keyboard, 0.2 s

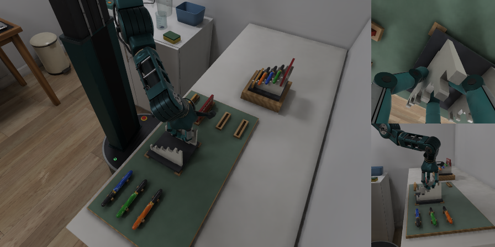R -10 619 455, 0 100 7, -51 6 -86, 3, tips 0 -16 152, 6 4 150, -5 3 151. Base. Camera 1526, 0 77 63, 100 0 0

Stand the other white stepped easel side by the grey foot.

> a1 f1 x3
